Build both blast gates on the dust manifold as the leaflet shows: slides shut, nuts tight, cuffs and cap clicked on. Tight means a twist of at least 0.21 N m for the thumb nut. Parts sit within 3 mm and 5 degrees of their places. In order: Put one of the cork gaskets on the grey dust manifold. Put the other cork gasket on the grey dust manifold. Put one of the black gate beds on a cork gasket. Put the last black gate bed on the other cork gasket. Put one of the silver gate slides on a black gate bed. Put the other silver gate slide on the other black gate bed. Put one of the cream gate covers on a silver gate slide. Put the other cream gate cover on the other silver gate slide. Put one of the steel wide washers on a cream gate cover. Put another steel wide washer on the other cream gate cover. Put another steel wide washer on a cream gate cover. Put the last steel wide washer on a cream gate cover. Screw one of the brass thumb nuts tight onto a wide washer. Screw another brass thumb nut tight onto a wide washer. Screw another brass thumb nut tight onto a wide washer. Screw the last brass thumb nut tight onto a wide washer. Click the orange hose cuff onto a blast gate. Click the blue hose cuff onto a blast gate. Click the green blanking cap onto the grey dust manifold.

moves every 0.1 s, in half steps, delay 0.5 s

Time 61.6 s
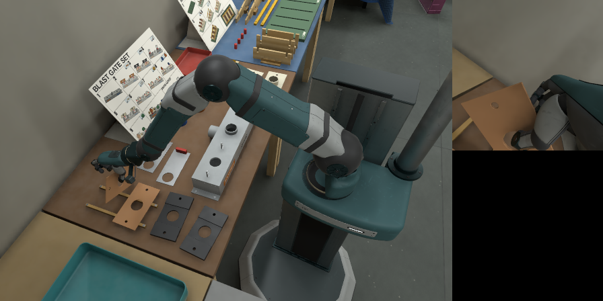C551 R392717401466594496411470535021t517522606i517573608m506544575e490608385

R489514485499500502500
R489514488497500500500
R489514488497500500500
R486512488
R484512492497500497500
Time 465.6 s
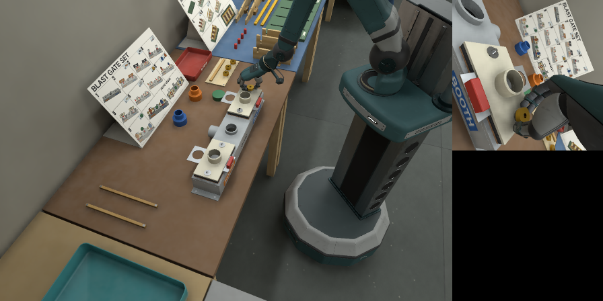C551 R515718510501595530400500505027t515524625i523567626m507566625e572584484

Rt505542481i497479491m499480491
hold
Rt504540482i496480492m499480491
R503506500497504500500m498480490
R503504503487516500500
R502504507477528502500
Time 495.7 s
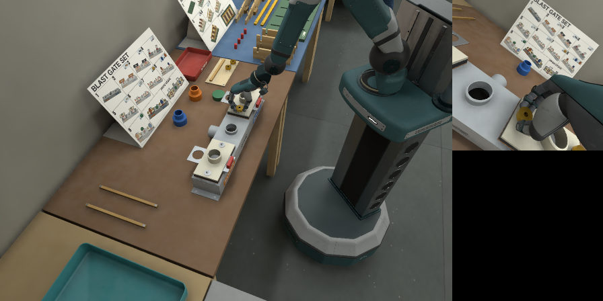C551 R504718480492598484409500541020t511529624i524563624m505565625e567585473

R500500500500500500500
hold
Rt513538482m500479491
hold
R500500503t508524492i499490497m499487495
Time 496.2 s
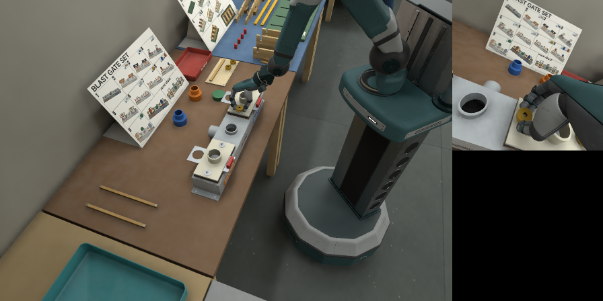C551 R504718480484596476416499554020t510529624i523563624m506565625e567586474

R500502503498502499500t501504499i500498499m499497499
R500502503497504500500t499498500i499502500m499501500
Rt500497500i499504500m499504500
R503502503t501492499i500508500m499508500
R502502501498502499500t504493500i500509501m499510501
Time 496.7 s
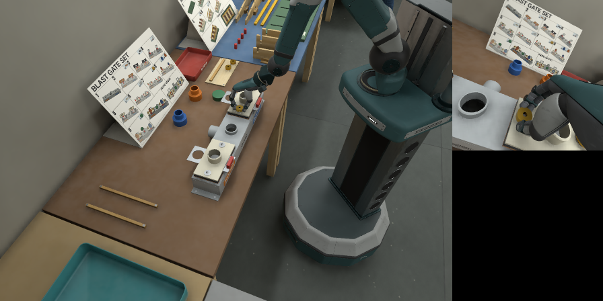C551 R504718480484596476416499554021t511528624i524563625m507565625e567586474

R500502500504494498500t504496500i500505500m500510501
R495502496519474490500t503500501i500501500m500508501
R494502492534450484500m501507501
R495500488548428483500
R497500487558416486500t501501500m501503501
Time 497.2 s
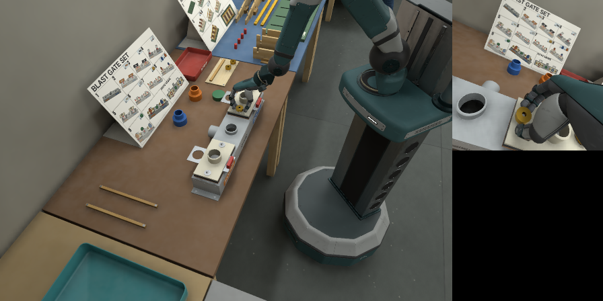C551 R504718481483596475417500556036t511520623i524572625m506571624e567586474

R500500487561414496500
R503502490553428502500t501505500i500496500m500496500
R502502494529460503500m500495500
Rt500504500m500495500
Rt500504500i500496500m500495500
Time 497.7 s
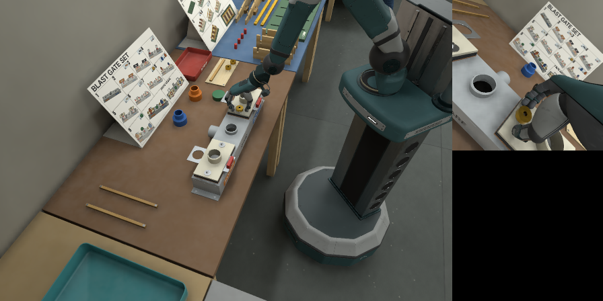C551 R504719480500600506400499510041t514520624i524573625m507579625e567585472

R500500500494508498500m500495500
R500500503483522496500t500499500i500496500m500495500
R498500506473536495500i500495500m500495500
R496500507469544497500i500495500m500495500
R498500509466546500500t500499500i500495500m500495500
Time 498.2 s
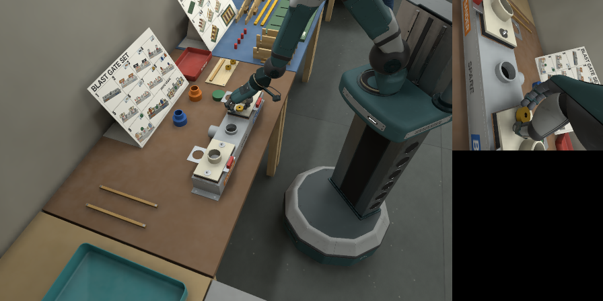C551 R504719480493595529403500477031t515525624i524570625m507573625e567585470

R501500508468548504500i499500500m500495500
R504500508469546506500t501506499i499497499m500497499
R504500508470546508500t502522494i498490497m499490496
R505502507468546510500t504535487i498482494m499483492
R505502507471544513500t505538483i497480492m499481490
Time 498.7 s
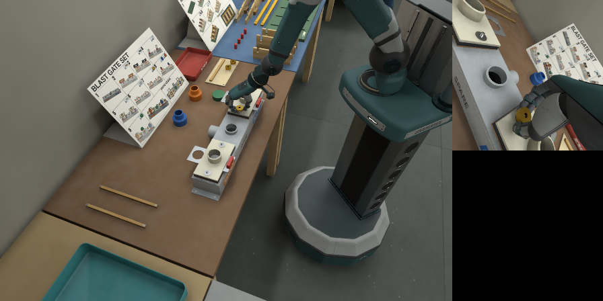C551 R503718480501600507400500508026t515524624i524565626m507566626e567585472

R505502507477536512500t507538483i497480492m499480491
R503502505486520507500
Rt510538483m497479491
hold
hold
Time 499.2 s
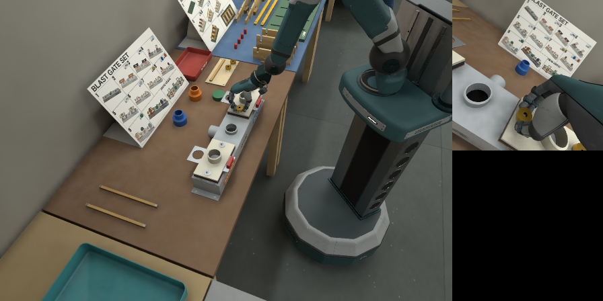C551 R503718480489597480412500547020t512528624i524562625m507565625e567586474

R499500502t512538482i495481492
hold
hold
hold
R500500500500500500500t513539482m500480492
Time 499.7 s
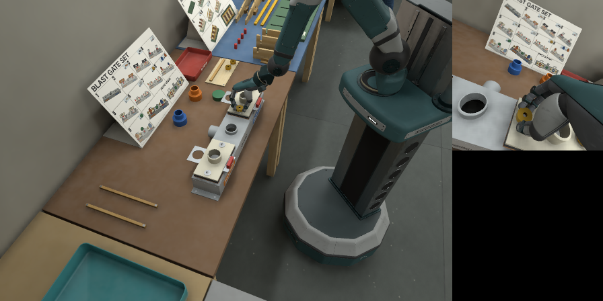C551 R503718480484596476416500555019t510528624i525561625m505564624e567586474

hold
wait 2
R502502504t512532488i497483494m501484494
R503504505497504500500t505513497i499494498m501494498
Rt500499500i500501500m500501500
R502504504497504500500t500497500i500503500m499503500
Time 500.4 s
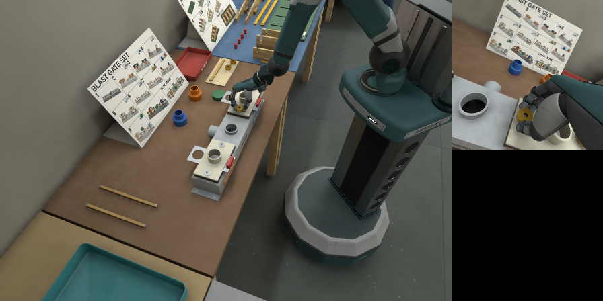C551 R503718480484596476416500554020t510528624i524562625m504565625e567586474

Rt500496500i500504500m499505501
Rt503490500i500512500m500513501
R502502501t504491500i500512499m501515501
Rt504495500i500507499m502516501
Rt502500500i500501500m502511501
Rm502507501
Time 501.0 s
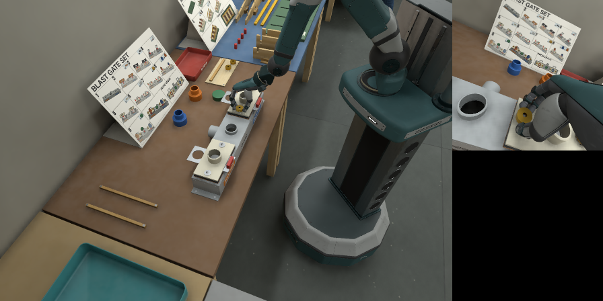C551 R503718480483595475417500556026t510525624i524566626m504566624e567586474

R500502497501496498500t501503500i500498500m501500501
R498502496515478492500i500498500m500497501
R495500493531456484500m499496500
R495500488545434483500m499495500
R496500486554420485500m500495500
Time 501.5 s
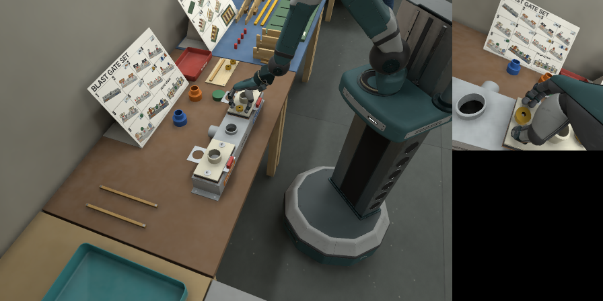C551 R504718481483595475417500556046t514518624i524575625m507582625e567586474

R500500487560416493500m500495500
R502502488558420499500t500502500i500498500m500499500
R502502491537450502500t501516497i499491498m500494498
R501500496514480502500t500504500i500495500m500496500
Rt500502501i500497501m500496501
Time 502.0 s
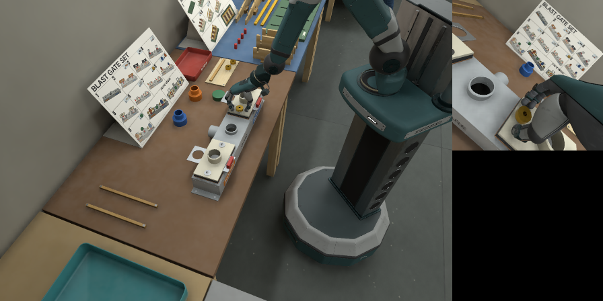C551 R504719480499600502401499515040t515520624i524573625m506577625e568585472

Rt500495501i500498501m500497501
Ri500496500m500496500
Ri500494500m500495500
Rm500495500
R502502501498504499500t500499500i500499499m500495500
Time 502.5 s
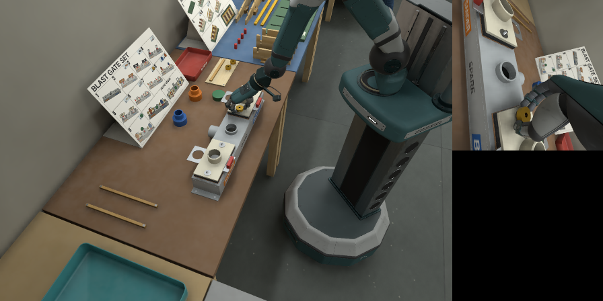C551 R504718480493595529403500476028t515526624i524568625m506571625e567585470

R500502503487516497500t501513498i499493498m500495498
R501502506478530495500t502528492i498486495m499489495
R499500507473536495500t504539484i497479492m499482491
R499500507473540498500t505536484
R501500508470542501500t507537484i496479492m499480491
R501500508472542503500
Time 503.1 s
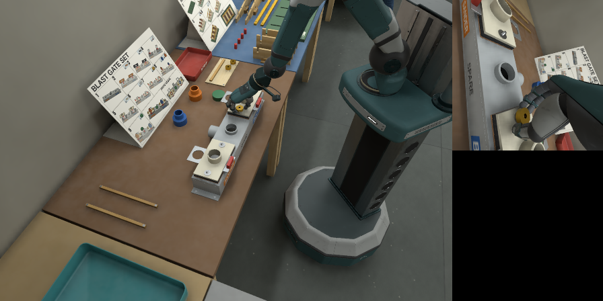C551 R503718479494596528402500478027t515522624i524565626m506565626e567585470

R501500508473540504500t510537483
R502500510478534505500t512537483
R504500508486522504500
Rt514537483i496482492
hold
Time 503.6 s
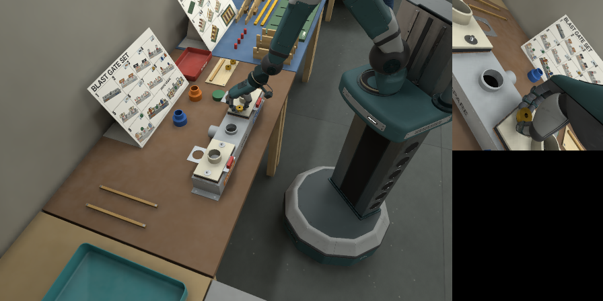C551 R503718479500600504401500512020t510528623i525561625m505564625e568585472

hold
R502500501500500500500
hold
R500500503
hold
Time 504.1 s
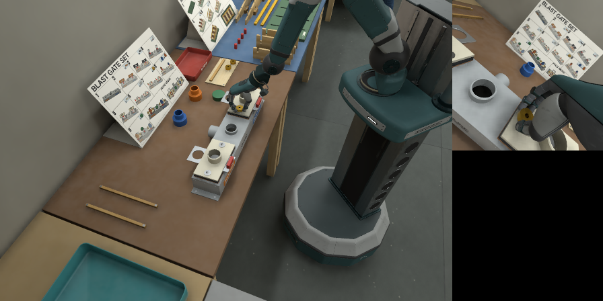C551 R503718479497600491405500531019t513528623i525559625m505565625e567585473

R500500500500500500500
hold
hold
hold
Rt506526490i497488495m501484493
Rt502508498i499496499m500495499
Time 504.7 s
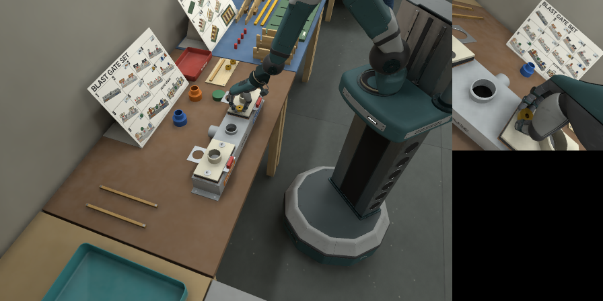C551 R503718479497600491405500531018t514529623i524559625m505565625e567585472

Rt500499500i500501500m500501500
R502500501t500497500i500503500m499503500
Rt500496500i500506500m500505500
Rt501491500i501514500m500510500
Rt501493501i500516500m501508500
Rt501496501i499509500m501502500
